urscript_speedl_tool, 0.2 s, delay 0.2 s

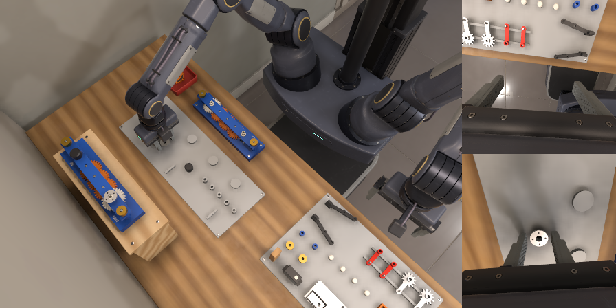R -237 967 473, 0 100 0, 74 -1 68, 38. L 323 821 215, 0 100 0, -70 0 71, 110. Base. Camera 990, -4 91 41, 100 4 0

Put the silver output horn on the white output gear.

speedl(in_tool([-0.002, 0.000, 0.000, 0.00, 0.00, 0.00]), a=5) # right
rq_move(207) # right
speedl(in_tool([0.000, 0.000, 0.000, 0.00, 0.00, 0.00]), a=5) # left
rq_move(0) # left
set_base([0.000, 0.000, 0.00])
